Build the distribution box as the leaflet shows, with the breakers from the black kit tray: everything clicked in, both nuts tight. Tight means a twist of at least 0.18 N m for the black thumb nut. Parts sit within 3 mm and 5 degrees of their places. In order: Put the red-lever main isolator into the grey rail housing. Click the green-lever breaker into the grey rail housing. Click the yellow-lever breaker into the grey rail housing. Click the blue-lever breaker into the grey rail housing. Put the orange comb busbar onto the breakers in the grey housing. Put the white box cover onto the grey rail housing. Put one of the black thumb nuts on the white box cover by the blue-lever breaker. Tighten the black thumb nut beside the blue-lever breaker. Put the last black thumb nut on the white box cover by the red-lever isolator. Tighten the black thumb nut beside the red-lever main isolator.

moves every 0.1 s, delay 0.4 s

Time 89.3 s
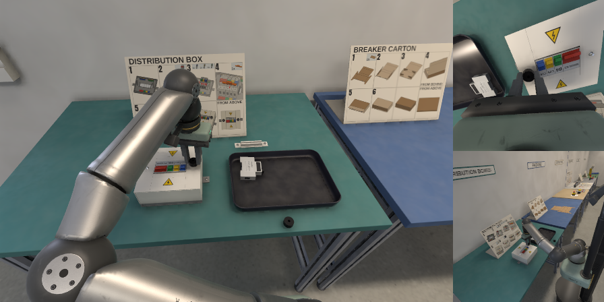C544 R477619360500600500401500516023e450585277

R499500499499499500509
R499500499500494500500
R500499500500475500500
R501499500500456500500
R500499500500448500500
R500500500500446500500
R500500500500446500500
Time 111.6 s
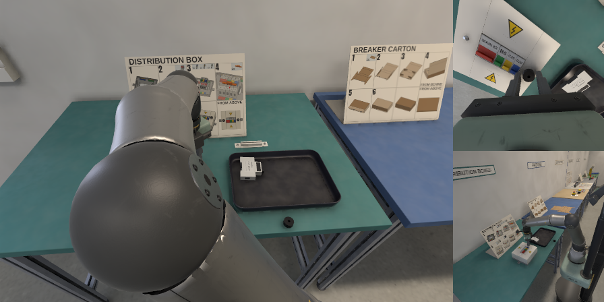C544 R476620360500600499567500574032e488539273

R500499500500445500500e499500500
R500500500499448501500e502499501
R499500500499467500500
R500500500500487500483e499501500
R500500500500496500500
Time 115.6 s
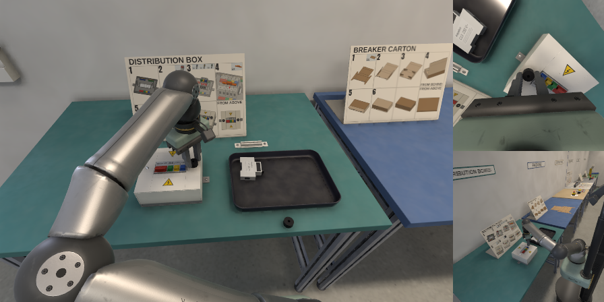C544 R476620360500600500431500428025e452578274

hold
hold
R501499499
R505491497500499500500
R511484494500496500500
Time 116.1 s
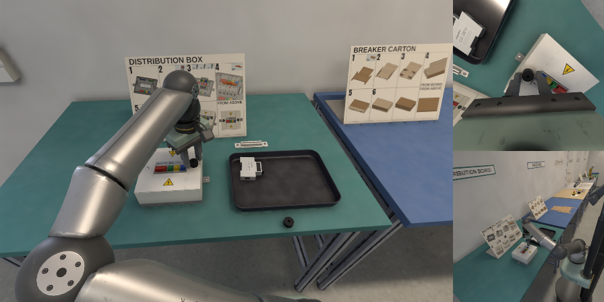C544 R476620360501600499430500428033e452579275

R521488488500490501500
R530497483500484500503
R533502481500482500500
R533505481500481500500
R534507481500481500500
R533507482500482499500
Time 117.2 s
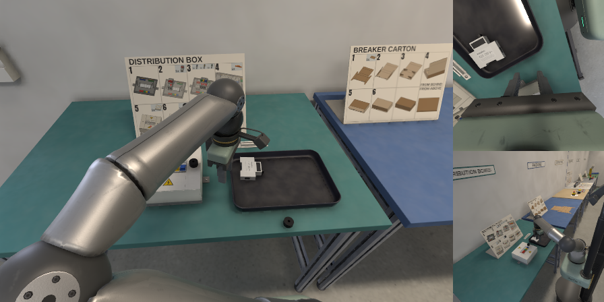C544 R502618345500600500470500405036e459565266

R532507481500482499500
R533508481500481500500
R533508481500481500503e523479495
R533507482500482499500e524480496
R532507482500483499500
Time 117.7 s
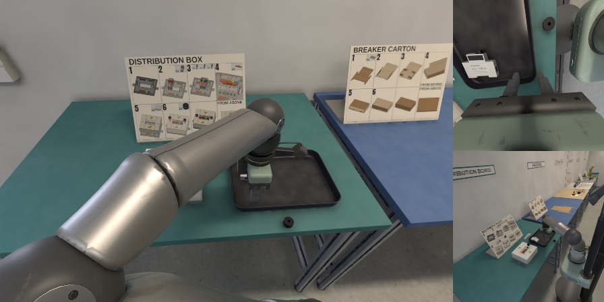C544 R520623335500600500505500400039e468555262

R527507484500486500500
R521505488500490500500e508495504
R512502494500495499500
hold
hold
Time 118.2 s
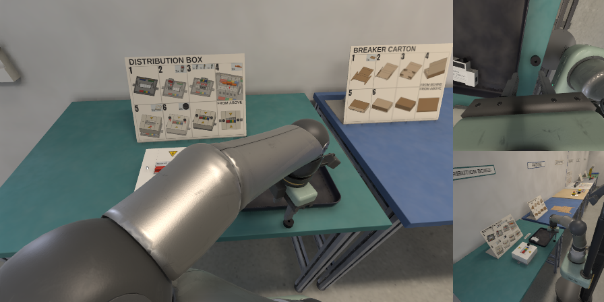C544 R537627326500600500536500407042e480544260

hold
R500508500500500500497
R500515501
R500516501
R500515500
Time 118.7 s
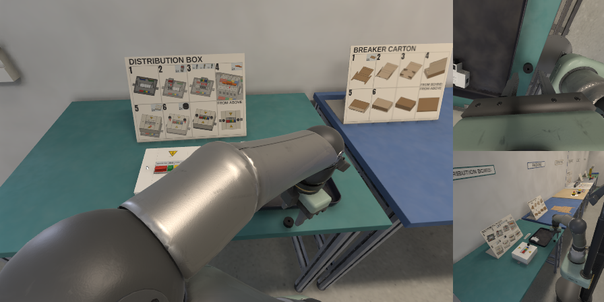C544 R542628322500600500545500411042e482542260

R500514500
R500511500
R500506500
R500503500
hold
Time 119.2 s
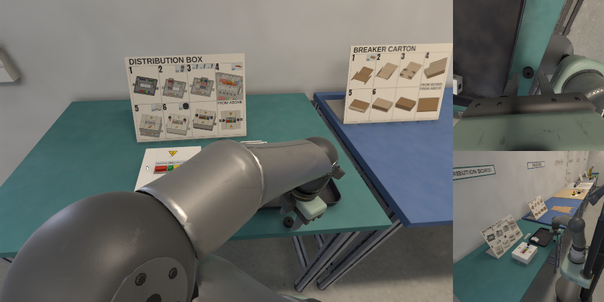C544 R542636323500600500545500411039e484541263

hold
R500499500500500500475
hold
R500500500
Re503498499
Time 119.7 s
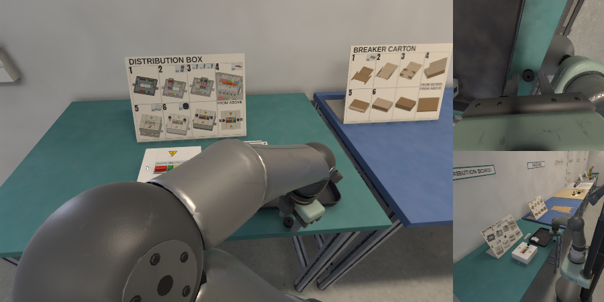C544 R542638323500600500545500411039e485540265

hold
hold
hold
R496490501
R491480503500499500500
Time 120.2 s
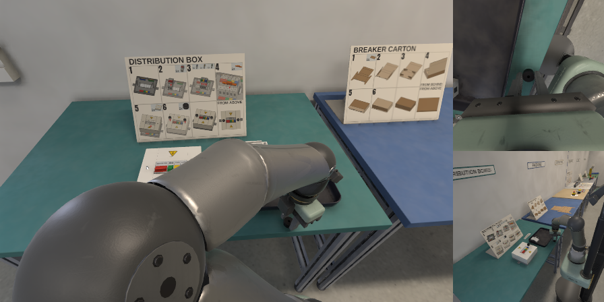C544 R542638323500600500545500411025e485540264

R480478507499493500500
R471480511499487500500e494505481
R465484512500484500500e498502480
R463487513500483501500e500501483
R463489514500482501500e502500487
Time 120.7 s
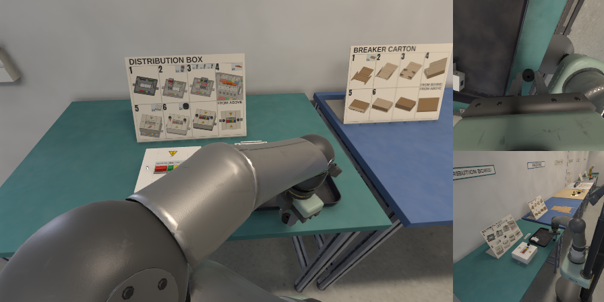C544 R541634323500600500546500411025e483542262

R463489513500482501500e504498489
R463489513500482501500e505497492
R463490513500482500500e506496495
R463490513500482500500
R463490513500482501500
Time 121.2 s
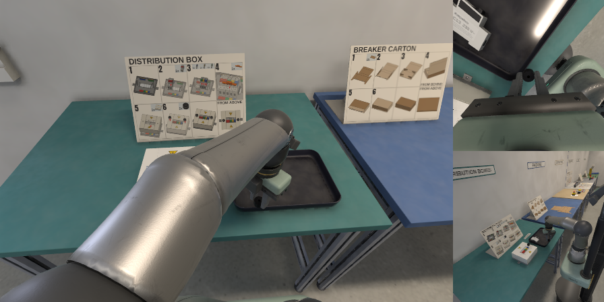C544 R520624331501600499572499431025e481544253

R463490513500483501500
R463489513500483501500
R463489514500482501500
R463490514500482501500e506496510
R463490513501483501500e504497511
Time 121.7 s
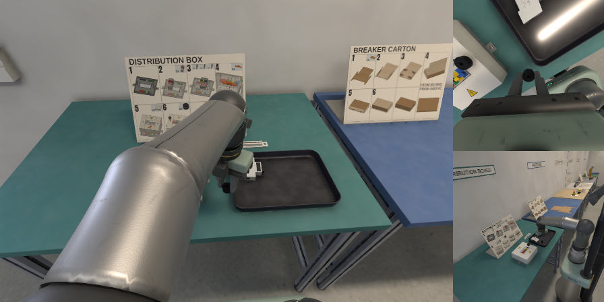C544 R499619338501600499592499460025e483542251

R463489513501482501500
R462490513500482500500
R463490513500482500500
R463490513500482501500
R463490513500483501500
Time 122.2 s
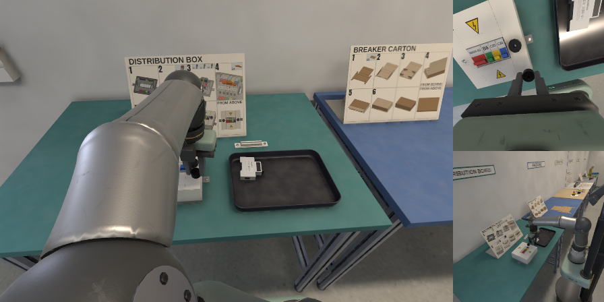C544 R479613345500600500600500492025e485541255

R463492514500483500500
R463496514500482500500
R465506513500482501500
R469515510500483501500
R482520506500487501500
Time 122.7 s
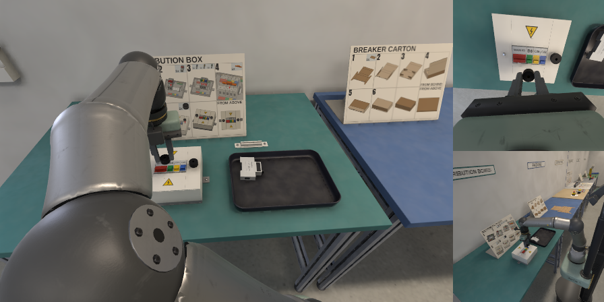C544 R458607352501600499596500527025e482543264

R493520502500492501500
R499512501
R500504500501499500500
hold
hold
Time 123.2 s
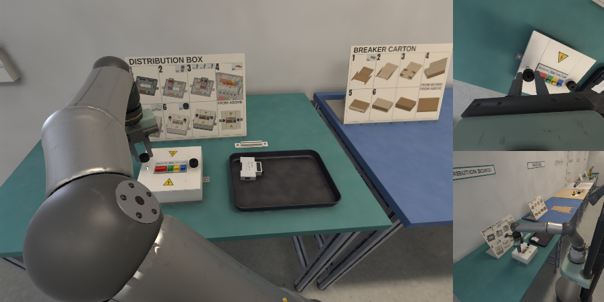C544 R443613357500600499584500554025e475549273

R499503499
R499507499
R499508499
R500506500
R500505500
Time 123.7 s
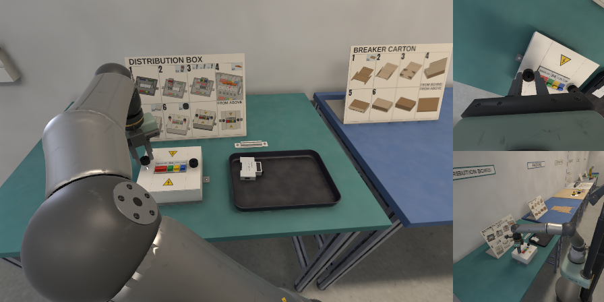C544 R443615357500600500583500555025e474549273

R501504500500503500500
R500503500500521500500
R500501500500540500500
R499501500500548499500
R499501500500550499500e482517494
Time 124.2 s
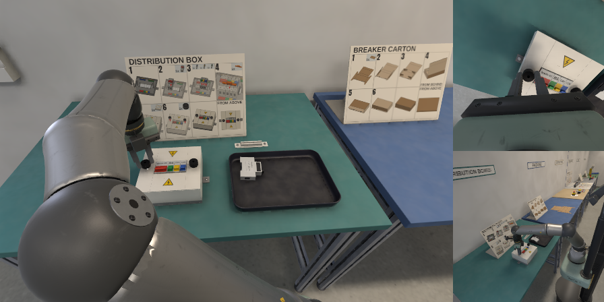C544 R443619357500600500584500555025e473550273

R499501500500550500500
R500501500500550500500
R500501500500550499500
R499501500500550499500
R499501500500549499500
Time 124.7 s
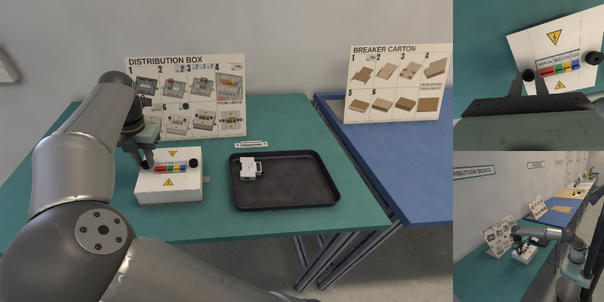C544 R443619357500600500598500480025e467555270

R500501500500549499500
R500501500500550500500e486520499
R500501500500550500500
R499501500500550499500
R499501500500550500500
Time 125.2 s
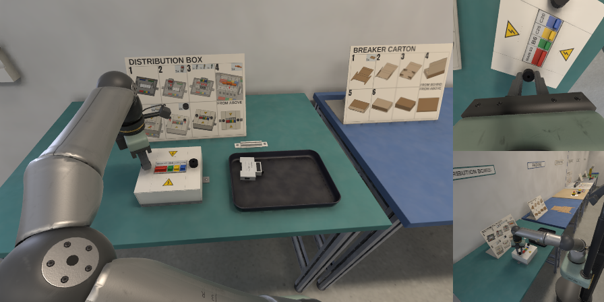C544 R443619357500600500541500409025e460564269

R500501500500550500500
R500501500500549500500
R500501500500549500500
R499501500500546500500
R499501500500529500500
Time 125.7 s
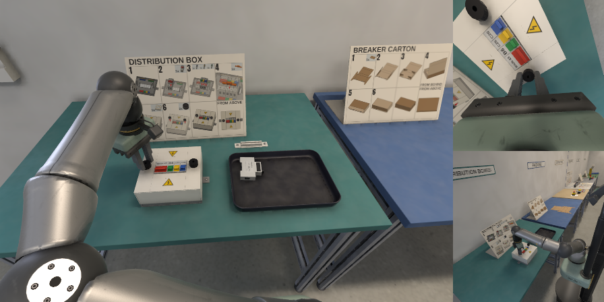C544 R443619357500600500448500414025e454573268

hold
R500501500500501500500
hold
R499501500500500500510
R499500500500499500507
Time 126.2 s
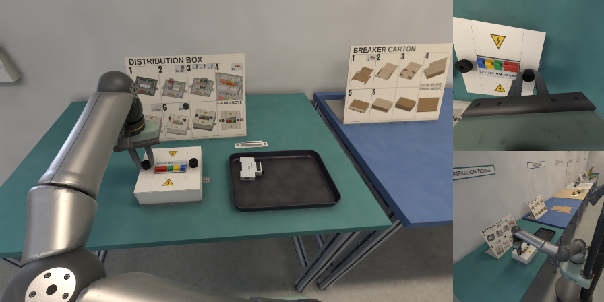C544 R443619357500600500405500470025e451580269

R500500500500494500500
R501499500500475500500e502496499
R500499500500456500500
R500500500500447500500
R500500500500445500500
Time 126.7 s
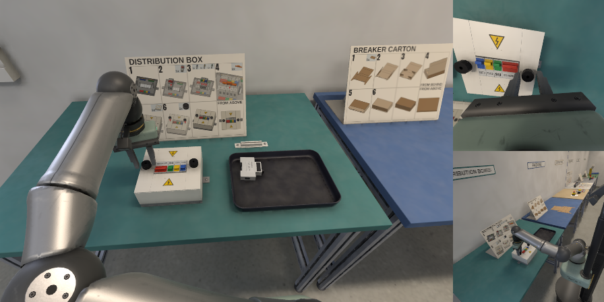C544 R442619357500600500405500469032e451580269

R500500500500445500500
R500500500500446500500
R500500500500446500500
R500499500500445500500e510485500
R500499500500445500500
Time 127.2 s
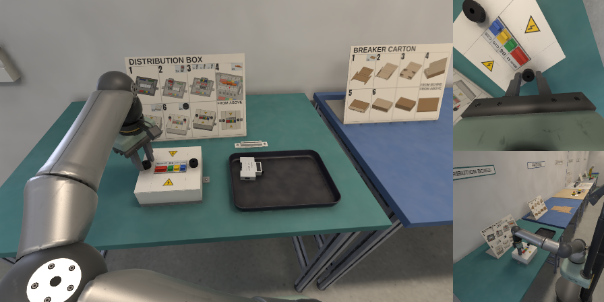C544 R443619357500600500463500407032e454573268

R500500500500446500500
R500500500500446500500
R500500500500445500500
R500500500500445501500
R500500500500445501500
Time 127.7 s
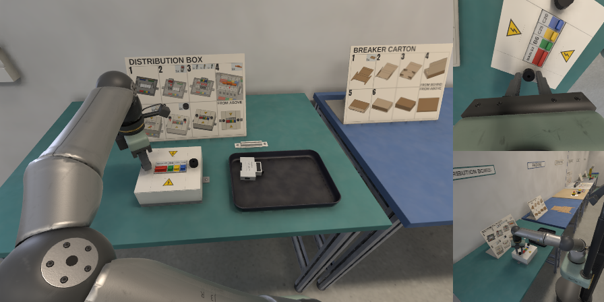C544 R443619357501600499562499421032e460564269

R500500500500446500500
R500499500500446500500e514487505
R500499500500445500500
R500500499500445500500
R500500500500446501500
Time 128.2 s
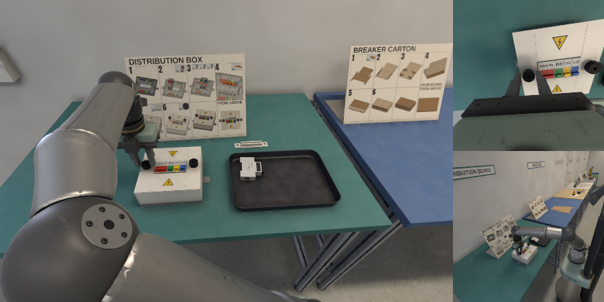C544 R442619357500600500599500514032e469554271

R500500500500446501500
R500500500500445500500e511493507
R500500500500445500500e504498503
R500500500500445500500e501500501
R500499500500449500500e502499502
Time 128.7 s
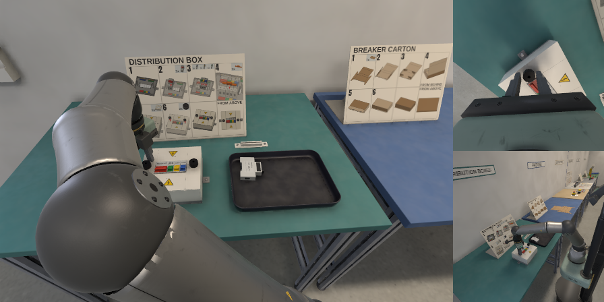C544 R442619357500600500547500588032e477547275

R500500500500466500500
R500500500500484500483e499501500
R500500500500494500500
R499500500500502500500
R500500500500523500500
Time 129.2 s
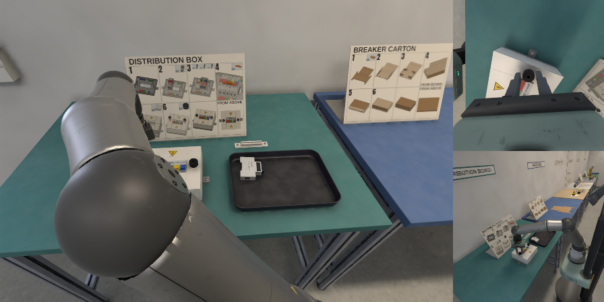C544 R443619357500600500449500586032e481545276

R500500500500544500500
R500500500500553500500e483511492
R499500500500554500500
R499500500500554500500
R499500500500555500500
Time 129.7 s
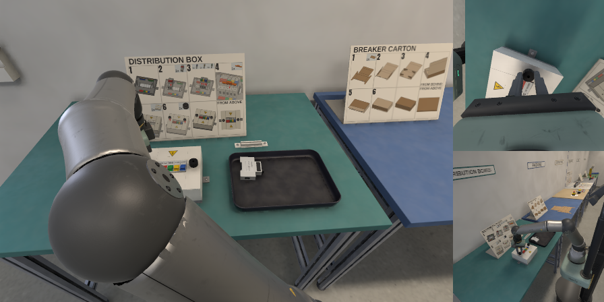C544 R443619357500600500457500590023e480545276

R500500500500555500500e482516493
R500500500500554500500
R500500500500555500500
R499500500500555499500
R499500500500554499500
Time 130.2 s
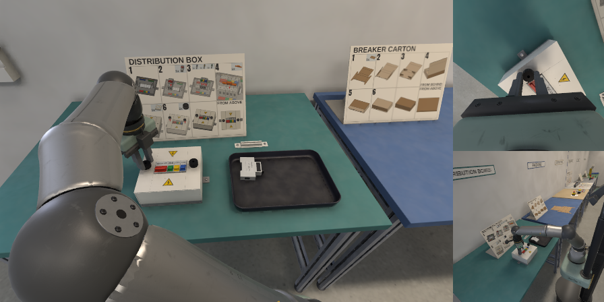C544 R443619357500600500547500588023e471552272

R499500500501554500500
R500500500501554500500e485520497
R500500500500555500500
R499500500500555500500
R499500500500554499500
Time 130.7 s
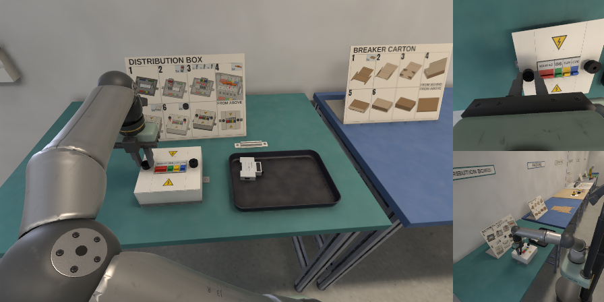C544 R443619357500600499600500493023e462561269

R499500500500555499500
R500500500500555500500
R499500500500554500500e490519502
R499500500500554500500
R499500500500555500500e497506500
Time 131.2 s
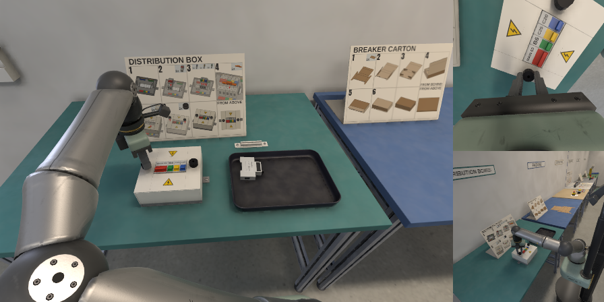C544 R443619357501600500544500410023e455571268

R499500500500555500500
R499500500500555500500
R499500500501551500500
R499500500501531500500
R499500500500510500500
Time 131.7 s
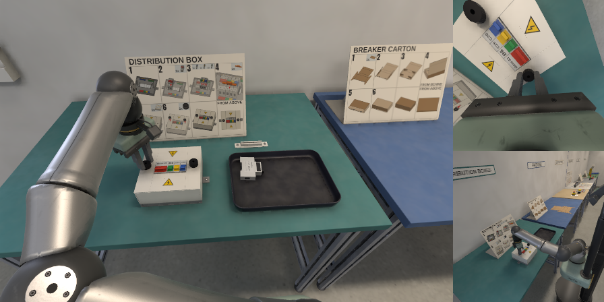C544 R443619357501600500453500412023e451579269

hold
R499500500500500500500
hold
R499500500500499500510
R499500500500498500509
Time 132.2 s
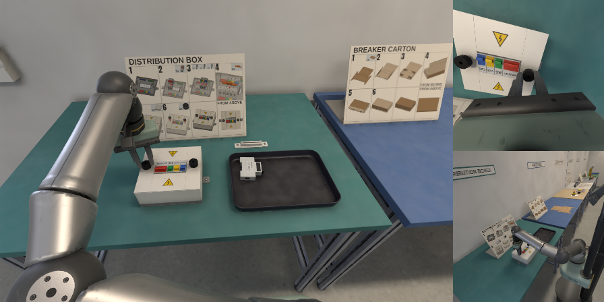C544 R443619357500600500407500463023e449583270

R500500500500494500500
R501501500500476500500
R501501500500456500500
R500500500500446500500
R500499500500445500500
R500499500500445500500
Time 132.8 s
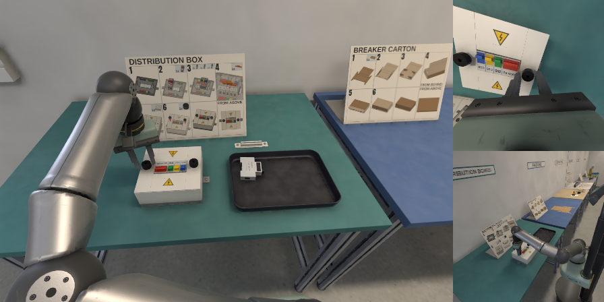C544 R443619357500600500411500455032e449583270

R500500500500446500500e508485499
R500500500500446500500
R500500500500445500500
R501500500500445500500
R500500500500446500500
